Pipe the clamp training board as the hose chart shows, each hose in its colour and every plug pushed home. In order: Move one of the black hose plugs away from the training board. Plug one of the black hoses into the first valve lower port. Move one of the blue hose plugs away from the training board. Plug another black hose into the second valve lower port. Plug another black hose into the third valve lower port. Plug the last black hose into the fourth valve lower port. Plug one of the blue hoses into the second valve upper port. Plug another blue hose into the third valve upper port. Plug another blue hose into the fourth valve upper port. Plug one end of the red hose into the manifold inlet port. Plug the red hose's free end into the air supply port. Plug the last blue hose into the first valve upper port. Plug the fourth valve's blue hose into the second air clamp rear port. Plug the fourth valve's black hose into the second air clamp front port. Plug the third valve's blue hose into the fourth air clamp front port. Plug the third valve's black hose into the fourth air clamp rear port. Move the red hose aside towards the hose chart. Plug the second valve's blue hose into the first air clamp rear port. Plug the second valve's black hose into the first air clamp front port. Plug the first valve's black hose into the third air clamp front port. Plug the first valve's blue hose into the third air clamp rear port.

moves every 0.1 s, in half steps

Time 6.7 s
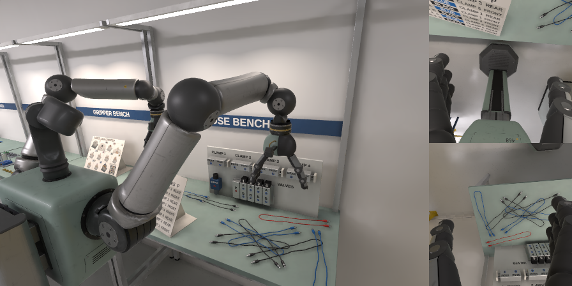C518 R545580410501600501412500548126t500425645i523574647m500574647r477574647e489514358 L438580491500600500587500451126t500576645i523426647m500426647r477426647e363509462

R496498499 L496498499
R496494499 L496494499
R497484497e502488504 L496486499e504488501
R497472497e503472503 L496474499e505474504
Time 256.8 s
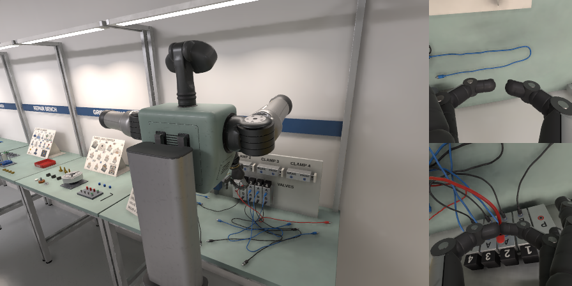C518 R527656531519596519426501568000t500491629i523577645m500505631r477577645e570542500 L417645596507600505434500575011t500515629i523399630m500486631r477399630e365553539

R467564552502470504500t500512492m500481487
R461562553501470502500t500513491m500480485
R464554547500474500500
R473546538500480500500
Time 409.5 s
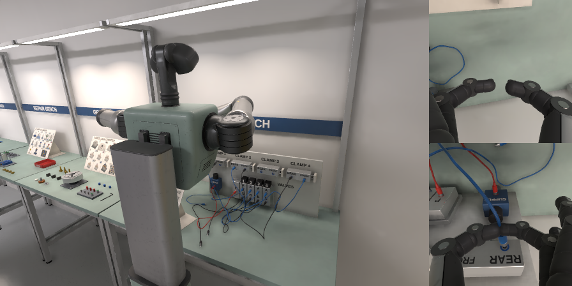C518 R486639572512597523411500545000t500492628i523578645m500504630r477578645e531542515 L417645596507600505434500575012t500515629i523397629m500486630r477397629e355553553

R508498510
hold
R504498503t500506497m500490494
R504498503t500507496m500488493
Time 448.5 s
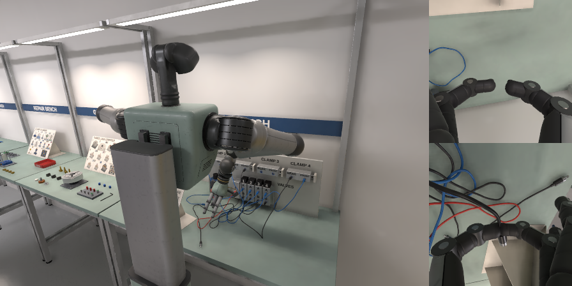C518 R494668512470595497456484412000t500492628i523577645m500504630r477577645e579579482 L417646595506600506434500575011t500515628i523397629m500486630r477397629e355548553

R502472529495534503500i500501500
R502474529495536503500
R501474527493536504500e504488503
R500474525494534506500
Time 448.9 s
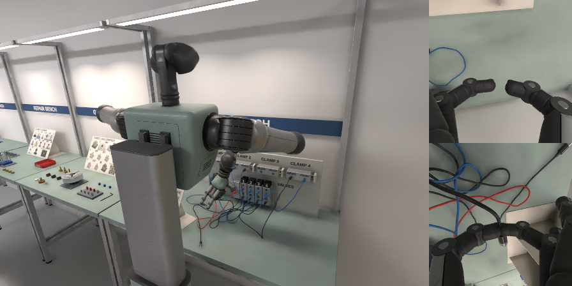C518 R495662518467594501435478427000t500492628i523578645m500504630r477577645e579577482 L417646595506600506434500575011t500515628i523397629m500486630r477397629e355548553

R501474522494534506500t500506497m500490494
R503476521493534508500t500505497i500499500m500492495
R503476521493534508500
R502476520495534507500
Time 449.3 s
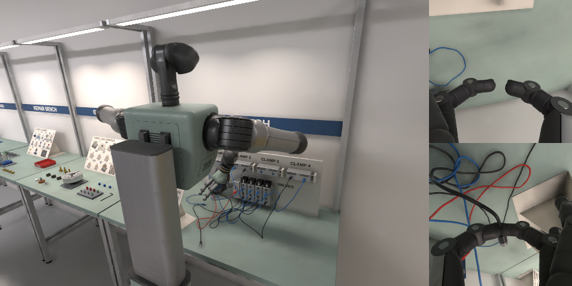C518 R495656524463593505420471448000t500492628i523577645m500504630r477577645e581577480 L417646595506600506434500575011t500515628i523397629m500486630r477397629e355548553

R502476520496534509500
R501476522496534509500
R500474525496534509500
R501474527497534511500
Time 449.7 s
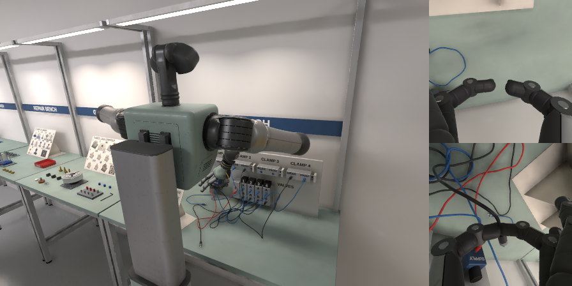C518 R495651530459590513411463471000t500492628i523577645m500504630r477577645e583577478 L417646595506600506434500575011t500515628i523397629m500486630r477397629e355548553

R502474529499534510500
R501474531499534510500
R501474534500534512500
R501472536501534511500e503498496
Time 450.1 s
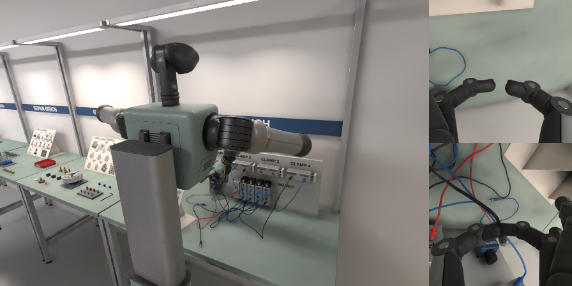C518 R495646538456587523410456495000t500492628i523577645m500504630r477577645e584578476 L417646595506600506434500575011t500515628i523397629m500486630r477397629e355548553

R500472537501534511500e500498500
R501472538501534511500e497498504
R502472540501536511500
R503472542503534510500
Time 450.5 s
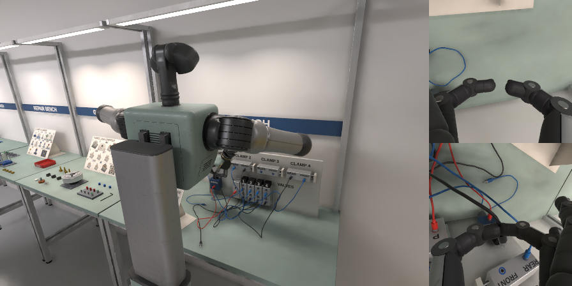C518 R495640548457583535416449518000t500492628i523577645m500504630r477577645e584577476 L417646595506600506434500575011t500515628i523397629m500486630r477397629e355548553

R501474543503534510500
R501478543505532509500
R503484539504528507500
R507494533503520505500
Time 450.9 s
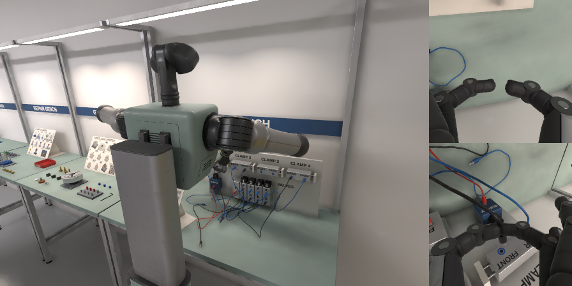C518 R496636558461580546425443535000t500492628i523577645m500504630r477577645e582579478 L417646595506600506434500575011t500515628i523397629m500486630r477397629e355548553

R509506525504510503500
R508510514503504501500
R505504504500502500500
hold
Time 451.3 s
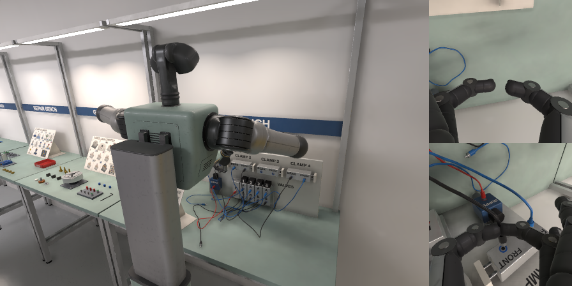C518 R497637561462579548427443537000t500492628i523577645m500504630r477577645e581580478 L417646595506600506434500575011t500515628i523397629m500486630r477397629e355548553

R501498497
hold
R504500500
R511502508
R512502514
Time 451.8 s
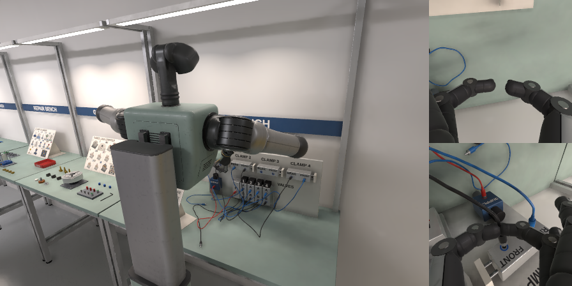C518 R499638563463579548427443537000t500492628i523577645m500504630r477577645e581580478 L417646595506600506434500575011t500515628i523397629m500486630r477397629e355548553

R508502514
R505502513
R507500512
R507498508
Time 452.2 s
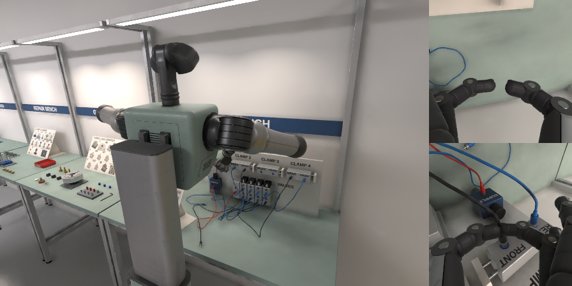C518 R499639566462579548427443537000t500492628i523577645m500504630r477577645e580580479 L417646595506600506434500575011t500515628i523397629m500486630r477397629e355548553

Rm500491495
Rt500507496i500501500m500489493
R504498503t500508495m500487492
Rt500509494m500486490 L502498499
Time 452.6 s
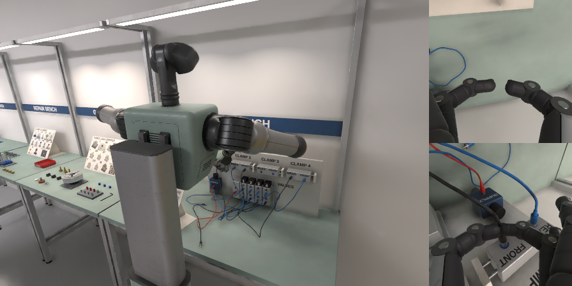C518 R500639566462579548427443537000t500492628i523578645m500504630r477577645e580580479 L417646594506600506434500575011t500515628i523397629m500486630r477397629e355548553

R504496503t500511493m500483488
R502492508
R502492512
R508492518
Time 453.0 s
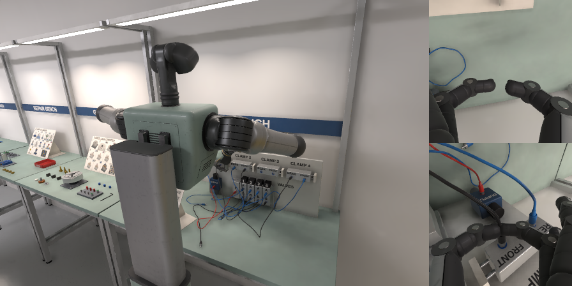C518 R499638566462579548427443537000t500492628i523578645m500504630r477577645e579580480 L417646594506600506434500575011t500515628i523397629m500486630r477397629e355548553

R514494522
R517492527
R521492530
R519492526
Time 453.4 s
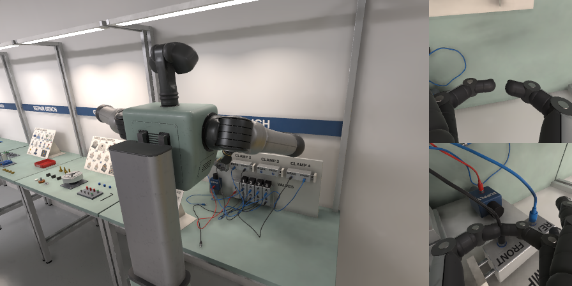C518 R500638568462580547427443537000t500492628i523578645m500504629r477577645e579580481 L417646594507600506434500575011t500515628i523397629m500486630r477397629e356548553

hold
hold
R517492527
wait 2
R511492508 L514502497500504500500
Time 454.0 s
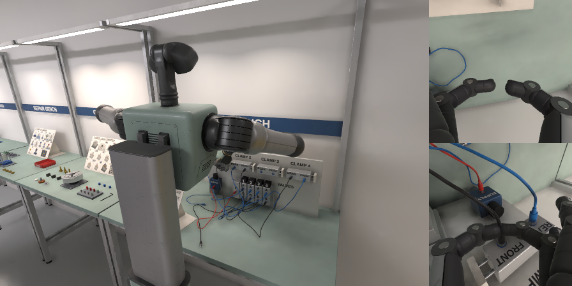C518 R500638568462580547427443537000t500492628i523578645m500504629r477577645e579580481 L417646594507600506434500575011t500515628i523397629m500486630r477397629e356548554

R503494494 L524504489499508503500
R501496490t500507495i500506497m500489492r500507497 L538504481499514503500
R503494489t500499499i500514492m500500498r500516491e504490500 L547504469499518503500
R505486484t500493501i500523485m500508501r500516491 L559504458500524504500
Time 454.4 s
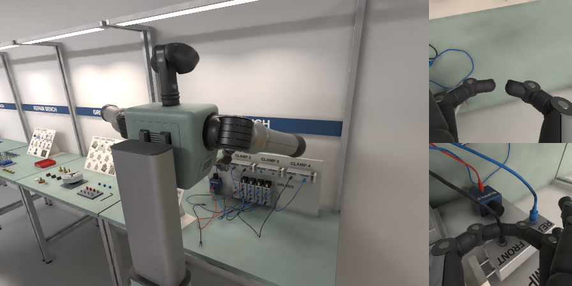C518 R500638567462579548427443538000t500492628i523584643m500504629r477584642e580579480 L425647591505600504442499581011t500515628i523397629m500486630r477397629e360548557

R507476476t500492501m500510501r500513491 L570506450498530505500
R515472462499498498500t500493501i500511491m500509501r500513490 L576508447498532505500
R526472451495498496500t500497500i500504496m500504500 L576512447500532504500e571498538
R537480434492496493500t500499500m500501500r500506495 L571514447500532504500
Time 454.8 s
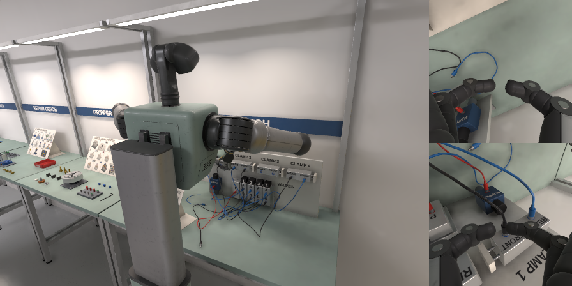C518 R503633560463580547426444538012t500485629i523601630m500514631r477601631e584576476 L440650580502600503463498593011t500515628i523397629m500486630r477397629e373548565

R544484418491494491500m500499500 L567516444499534503500
R546488410488492491500 L563518440498534501500
R548492409487492489500 L558518436498532501500
R552496412487492489500 L555520435500532500500
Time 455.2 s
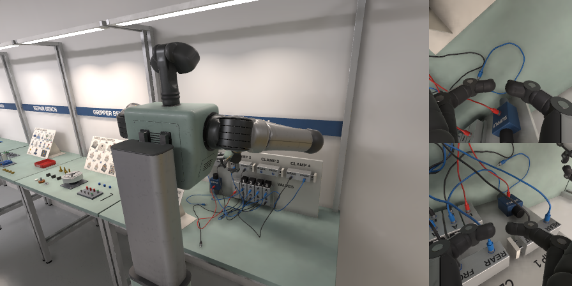C518 R512631544467585540421451538012t500484629i523602629m500514631r477603629e592570466 L453654569500600502485498599011t500515628i523397629m500486630r477397629e388551571

R555500413488492491500 L552522432500534500500e570514516
R556504416490492490500 L549522432500534500500e571512513
R562506418490492490500 L550524429497534499500e571520509
R564510421490492490500 L547524428497534499500e571526504
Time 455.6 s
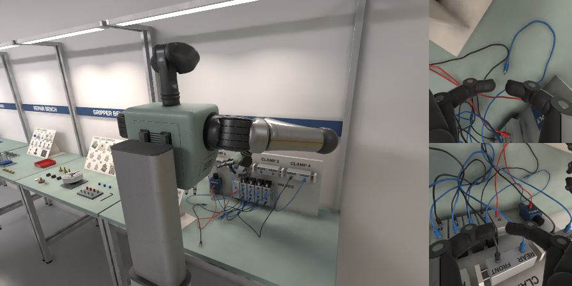C518 R526631523472591530415462536012t500484629i523602629m500514631r477603629e598566451 L465660553501600502513498599011t500515628i523397629m500486630r477397629e404554574

R565514423490492490500 L545526429497532499500e570526502
R566514425492492490500 L541526429499532498500e570526498
R567516426492490490500 L538526429498534497500e571524493
R567516426492490490500 L537524427496534497500e568526490
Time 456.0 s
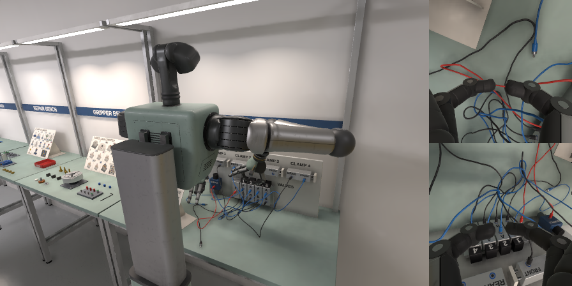C518 R541635507477595523410470533012t500484629i523602629m500514631r477603629e601562433 L475666537502600500538499593011t500515628i523397629m500486630r477397629e420560573

R567514426494492490500 L534524429497534499500
R564512426494492490500 L531524432496534497500
R562512422494492490500 L527524433496536497500
R559510421494492490500 L523522435496536497500
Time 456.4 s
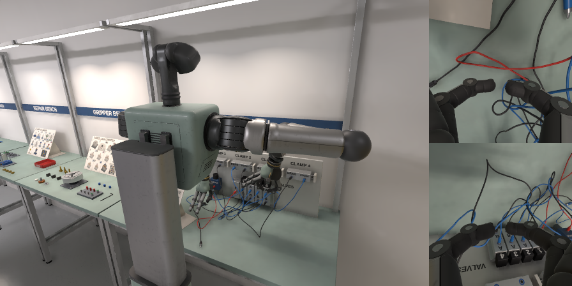C518 R556638490483597518406478528012t500484629i523602629m500514631r477603629e600558413 L482671522502600497561501579011t500515628i523397629m500486630r477397629e434566569

R557508421494492490500 L519520435496534497500
R556504419494494490500 L514518438494534497500
R553504418494494490500 L509516442494536497500
R551504419496492489500 L506516444494536497500
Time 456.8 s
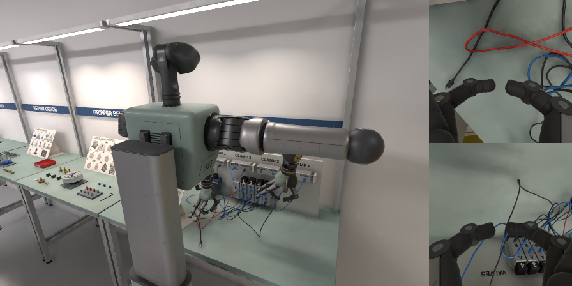C518 R569640472489599513404486523012t500484629i523602629m500514631r477603629e595551395 L486676509502600493580503560011t500515628i523397629m500486630r477397629e444572565

R552502416496494489500 L501514444494534497500
R551502415496494489500e456470424 L493510449494534497500
R550502417497494490500e452474430 L486508453492534498500e519504489
R543500426497494490500 L482508455492534498500e518502490
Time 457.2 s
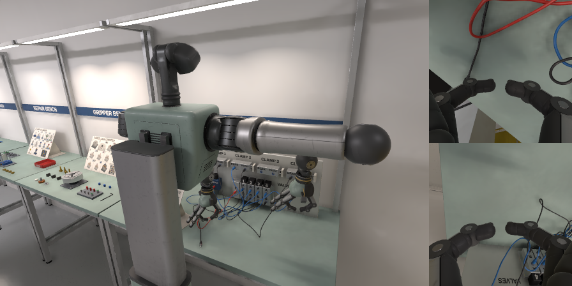C518 R580641455496599511402494519012t500484629i523602629m500514631r477603629e584544378 L486678498502599488592503539011t500515628i523397629m500486630r477397629e449575562

R536500437498496492500 L481506458492536498500e513508491
R527500453497496495500 L478506460490536499500
R519500469497498495500 L476504461489534501500
R509498484 L476506461489534501500
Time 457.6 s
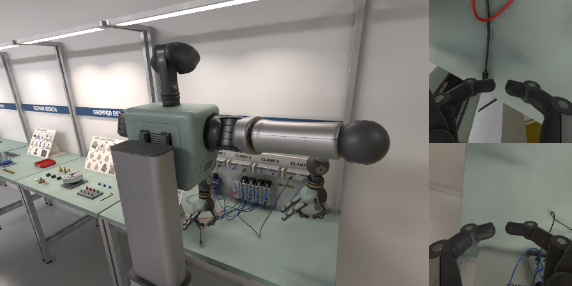C518 R588641443500600509401499515012t500484629i523602629m500514631r477603629e578540370 L482680489498598481599504513011t500515628i523397629m500486630r477397629e452577560

L474508462491534500500
L476510465493530499500
L481512469494524501500
L488518482496514500500
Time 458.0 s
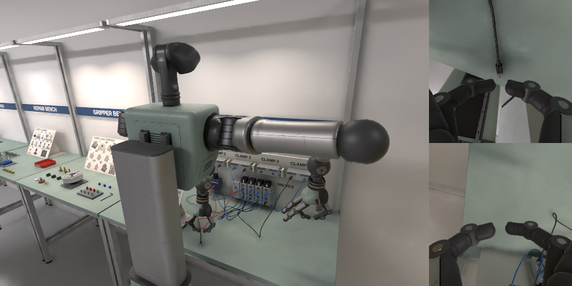C518 R589641442501600508401500516012t500484629i523602629m500514631r477603629e577540370 L476683480492597476599505486011t500515628i523397629m500486630r477397629e455580557

L493524492497508499500
L494516497
hold
hold
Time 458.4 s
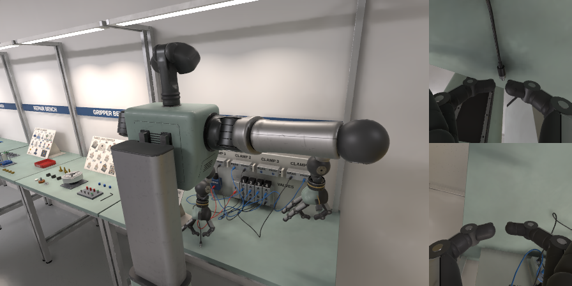C518 R589641442501600508401500516012t500484629i523602629m500514631r477603629e577540370 L476686479491596475598505483011t500515628i523397629m500486630r477397629e454582556

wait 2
L498500501
R496498500 L497500502
R494498501
hold
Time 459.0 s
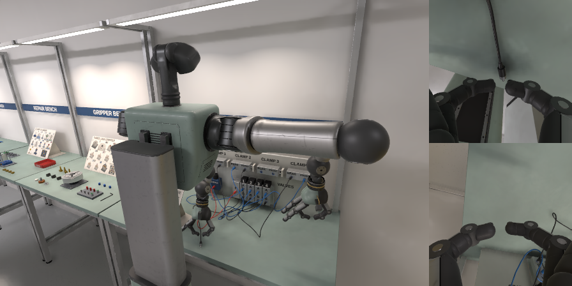C518 R588641442501600508401500516012t500484629i523602629m500514631r477603629e577540370 L476686479491596475598505483011t500515628i523397629m500486630r477397629e454582556

hold
L497500499
L497502499
L493512499500498500500
L490522499
